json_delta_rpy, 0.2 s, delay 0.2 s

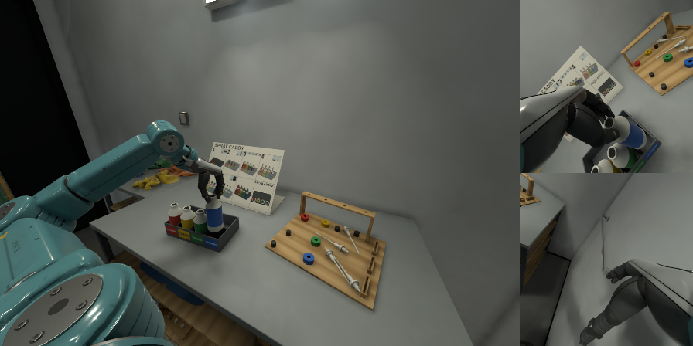R 333 -413 311, 0 0 -100, 100 0 0, 96, tips 15 -12 123, 21 106 124, 4 106 125. L 334 563 189, 0 0 -100, -92 -39 0, 16, tips 16 -30 124, 24 -62 125, 6 -61 125. Base. Head 55 21. Camera 178 77 452, 53 77 -35, 82 -57 0

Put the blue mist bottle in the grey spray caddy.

{"left": {"position": {"x": -0.3, "y": -0.1, "z": -7.8}, "rotation": {"roll": 0.4, "pitch": -0.3, "yaw": 0.0}, "grip": 0.02, "thumb": {"thumb_x": -0.9, "thumb_y": -0.3, "thumb_z": 0.3}, "index": {"index_x": -0.3, "index_y": 1.0, "index_z": 0.0}, "middle": {"middle_x": 0.4, "middle_y": -0.6, "middle_z": 1.0}}}
